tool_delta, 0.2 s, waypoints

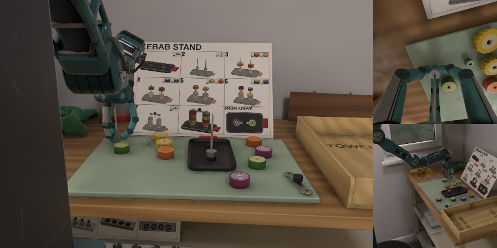R -183 292 881, 0 100 0, 69 0 -73, 19, tips 0 -18 152, 15 9 152, -16 9 152. Camera 331, 0 28 96, 100 0 0

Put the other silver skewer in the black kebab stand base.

R500500500500500500485t500517492i480489487m520488488
